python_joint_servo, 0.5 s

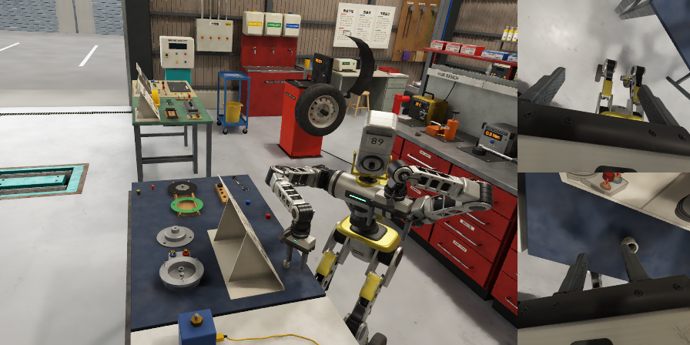R joints 105 12 -99 72 -75 89 -121, 502 -27 47, 1 0 -100, 0 -100 0, 51. L joints -30 136 63 98 133 -103 48, 363 218 242, 0 0 -100, 0 -100 0, 110. Torso joints 277. Base. Camera 1453 536 886, -71 -57 -41, -65 76 6
right.servo_j([1.832, 0.206, -1.723, 1.259, -1.304, 1.556, -2.110])
right.gripper.move(0.051)
left.servo_j([-0.515, 2.374, 1.099, 1.712, 2.322, -1.799, 0.845])
left.gripper.move(0.110)
torso.move(0.277)
base.move(0.000, 0.000, 0.000)

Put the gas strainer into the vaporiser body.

right.servo_j([1.834, 0.239, -1.721, 1.292, -1.306, 1.554, -2.109])
left.servo_j([-0.516, 2.374, 1.098, 1.714, 2.321, -1.797, 0.846])
